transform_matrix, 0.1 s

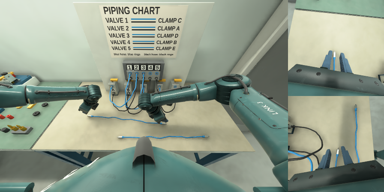R 418 -120 83, 13 -55 -83, -97 -25 1, 33. L 472 357 85, 13 56 -82, 98 -22 0, 25. Base. Head 0 45. Camera 111 0 568, 71 0 -71, 0 -100 0
right matrix: 0.209 -0.969 0.133 0.418 -0.799 -0.248 -0.548 -0.120 0.564 0.008 -0.826 0.083; gripper: 0.033
left matrix: 0.179 0.976 0.128 0.472 0.797 -0.220 0.563 0.357 0.577 0.001 -0.816 0.085; gripper: 0.025
base: 0.000 0.000 0.000
head: -0.001 0.787

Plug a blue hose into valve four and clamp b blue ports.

right matrix: 0.190 -0.974 0.121 0.419 -0.804 -0.225 -0.551 -0.117 0.564 0.007 -0.826 0.066
left matrix: 0.161 0.980 0.115 0.473 0.800 -0.198 0.566 0.360 0.578 0.001 -0.816 0.068
head: -0.001 0.784
